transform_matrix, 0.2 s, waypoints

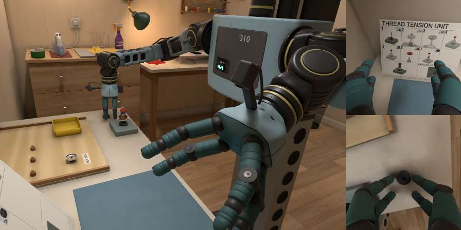R 373 -417 21, 0 0 -100, -27 -96 0, 34, tips 18 -25 131, 19 25 131, -19 24 131, -19 -24 131. L 479 360 251, 88 9 -47, 11 -99 0, 112, tips 19 66 131, 19 -66 131, -19 -66 131, -19 66 131. Base. Camera 603 543 428, -44 -81 -38, -89 46 6
right matrix: 0.964 -0.267 0.003 0.373 -0.267 -0.964 0.001 -0.417 0.002 -0.002 -1.000 0.021; gripper: 0.034; thumb: 0.018 -0.025 0.131; index: 0.019 0.025 0.131; middle: -0.019 0.024 0.131; ring: -0.019 -0.024 0.131
left matrix: 0.466 0.106 0.878 0.479 0.053 -0.994 0.092 0.360 0.883 0.003 -0.469 0.251; gripper: 0.112; thumb: 0.019 0.066 0.131; index: 0.019 -0.066 0.131; middle: -0.019 -0.066 0.131; ring: -0.019 0.066 0.131
base: 0.000 0.000 0.000

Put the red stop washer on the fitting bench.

right matrix: 0.959 -0.284 0.002 0.374 -0.284 -0.959 0.002 -0.417 0.001 -0.002 -1.000 0.028; thumb: 0.018 -0.026 0.130
